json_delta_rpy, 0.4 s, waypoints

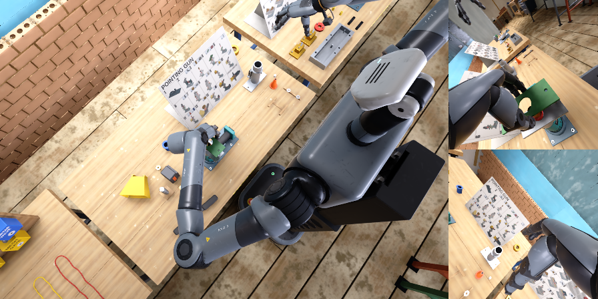R 430 -371 420, 0 -1 -100, 94 34 0, 96, tips 17 -13 122, 29 106 123, 6 107 125, -18 107 121. L 432 141 229, -1 -1 -100, 3 100 -1, 54, tips 16 -12 124, 27 -82 125, 6 -82 124, -14 -43 56. Base. Camera 153 380 1302, 19 -23 -96, -77 -64 0

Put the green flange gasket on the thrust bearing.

{"right": {"position": {"x": 0.2, "y": -0.5, "z": -0.1}, "thumb": {"thumb_x": 0.0, "thumb_y": 0.1, "thumb_z": 0.0}}, "left": {"position": {"x": 1.6, "y": 4.9, "z": -19.8}, "rotation": {"roll": 0.2, "pitch": 0.1, "yaw": 0.0}, "grip": 0.40, "thumb": {"thumb_x": 1.5, "thumb_y": -10.3, "thumb_z": -0.3}, "index": {"index_x": 0.0, "index_y": 5.1, "index_z": -0.2}, "middle": {"middle_x": 0.0, "middle_y": 5.2, "middle_z": -0.8}, "ring": {"ring_x": 0.2, "ring_y": 0.4, "ring_z": 0.4}}}
